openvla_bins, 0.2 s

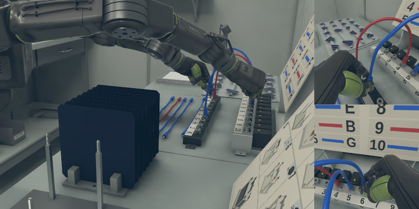R 281 -33 1035, 21 58 79, 93 14 -34, 0, tips 17 36 124, 17 57 125, 7 45 63, -11 43 56, -22 42 51. L 174 -52 1160, 52 86 -2, -54 31 -79, 0, tips 15 -36 124, 16 -57 126, 7 -45 62, -10 -43 56, -22 -42 51. Base. Camera 391, 2 -95 -31

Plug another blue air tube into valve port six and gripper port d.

129 131 130 128 128 128 0 128 128 128 128 128 128 128 128 128 128 128 128 128 128 128 130 132 129 128 128 128 1 128 128 128 128 128 128 128 128 128 128 128 128 128 128 128 128 128 128
